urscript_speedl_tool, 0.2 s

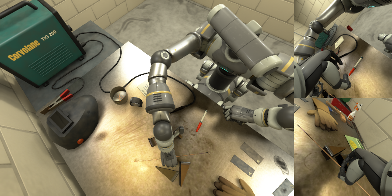R 49 679 4, 0 100 0, 25 0 -97, 0, tips 15 32 90, 16 43 91, 5 38 53, -8 34 48, -18 34 44. L 308 587 159, -12 99 -12, 74 0 -67, 18, tips 14 -18 90, 14 -61 92, 5 -37 62, -8 -33 55, -18 -33 50. Camera 745, -8 90 42, 100 9 0

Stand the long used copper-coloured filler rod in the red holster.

speedl(in_tool([0.004, -0.032, -0.234, -0.07, 0.07, 0.00]), a=5) # right
rq_move(255) # right
set_thumb([0.000, 0.000, 0.000]) # right
set_index([0.000, 0.000, 0.000]) # right
set_middle([0.000, 0.000, 0.000]) # right
set_ring([0.000, 0.000, 0.000]) # right
set_little([-0.001, 0.005, -0.005]) # right
speedl(in_tool([0.000, 0.000, 0.000, 0.00, 0.00, 0.00]), a=5) # left
rq_move(197) # left
set_thumb([0.000, 0.000, 0.000]) # left
set_index([0.000, 0.000, 0.000]) # left
set_middle([0.000, 0.000, 0.000]) # left
set_ring([0.000, 0.000, 0.000]) # left
set_little([0.000, 0.000, 0.000]) # left
